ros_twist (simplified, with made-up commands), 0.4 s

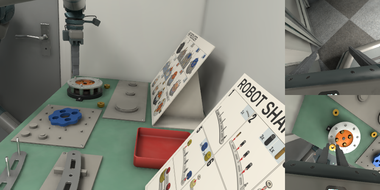R 432 130 930, 0 0 -100, 39 -92 0, 24. L 287 191 298, 44 -10 -89, -20 -98 1, 128. Camera 728 -851 1218, -2 94 -35, 100 5 8

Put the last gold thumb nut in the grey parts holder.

right_twist: {linear: {x: 0.068, y: 0.105, z: 0.013}, angular: {x: 0.00, y: 0.01, z: -0.42}}
right_gripper: {position: 0.000}
left_twist: {linear: {x: 0.000, y: 0.000, z: 0.000}, angular: {x: 0.00, y: 0.00, z: 0.00}}
left_gripper: {position: 0.128}
